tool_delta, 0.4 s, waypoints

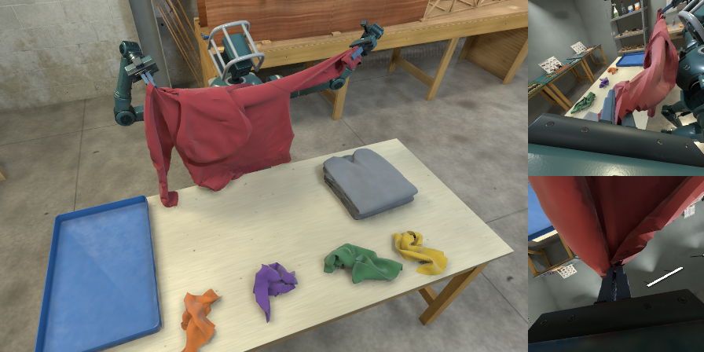R -415 593 1081, 54 34 -77, 84 -24 48, 4. L 393 613 1380, -62 25 -74, -58 48 65, 5. Base. Camera 1938, 0 70 71, 100 0 0

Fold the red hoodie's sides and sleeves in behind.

R576477531506516499496 L428537523494492499495 B500500500
